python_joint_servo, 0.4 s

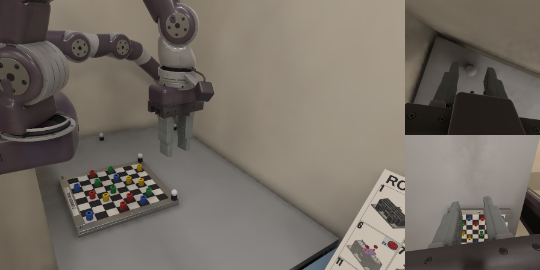R joints 35 5 10 132 0 33 -134, 280 -338 293, 0 0 -100, -99 -17 0, 34. L joints 17 92 -14 49 3 31 -8, 675 367 64, 36 8 -93, 20 -98 0, 40. Torso joints 818. Base. Camera 26 -783 533, 54 75 -39, 83 -56 7
right.servo_j([0.604, 0.083, 0.171, 2.308, 0.000, 0.578, -2.347])
right.gripper.move(0.034)
left.servo_j([0.292, 1.611, -0.237, 0.855, 0.057, 0.537, -0.133])
left.gripper.move(0.040)
torso.move(0.818)
base.move(0.000, 0.000, 0.000)

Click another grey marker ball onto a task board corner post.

right.servo_j([0.603, 0.084, 0.171, 2.308, -0.001, 0.578, -2.346])
left.servo_j([0.293, 1.636, -0.235, 0.826, 0.057, 0.536, -0.133])
